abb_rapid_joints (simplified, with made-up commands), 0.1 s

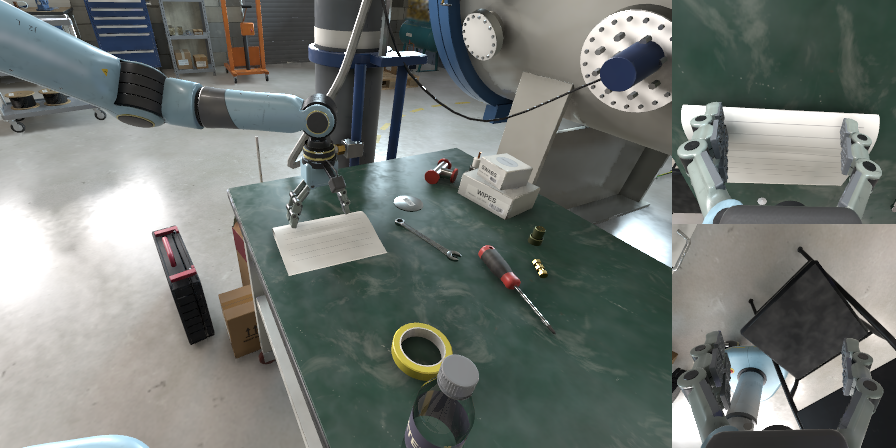R joints 52 0 49 0 -98 0, 629 -241 829, 0 0 -100, 0 -100 0, 104. L joints 16 52 65 50 -87 113, 402 637 783, 1 0 -100, 74 67 1, 104. Torso joints 441. Camera 652 45 1222, -27 77 -58, 94 35 3
T_ROB_R: MoveAbsJ [51.6,0.0,48.9,0.0,-98.3,0.0], v10, fine, tool0;
T_ROB_R: g_MoveTo 104.0;
T_ROB_L: MoveAbsJ [15.7,51.8,65.3,50.0,-87.3,112.9], v10, fine, tool0;
T_ROB_L: g_MoveTo 104.0;
Set_torso [441.3];

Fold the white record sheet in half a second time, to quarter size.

T_ROB_R: MoveAbsJ [51.6,0.0,48.8,0.0,-98.2,0.0], v10, fine, tool0;
T_ROB_L: MoveAbsJ [16.2,50.2,63.0,48.5,-85.9,111.2], v100, fine, tool0;
